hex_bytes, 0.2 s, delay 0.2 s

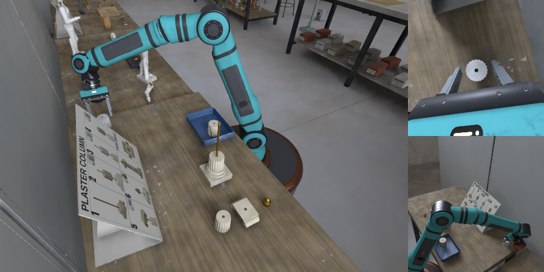R -444 652 826, 19 88 -43, -92 0 -40, 67. Camera 717, 1 68 73, 100 -2 0

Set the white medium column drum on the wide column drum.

7E5803842800800800630
